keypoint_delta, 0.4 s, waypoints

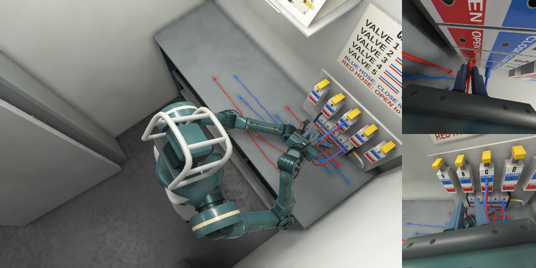R 313 1048 362, 60 44 67, 75 0 -66, 21. L 460 1316 386, 93 21 -30, 15 -97 -22, 12. Base. Camera 1393, -12 93 34, 99 12 0

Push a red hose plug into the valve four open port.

R491518494452508517464507533 L510500509499511504502489499 B500500500
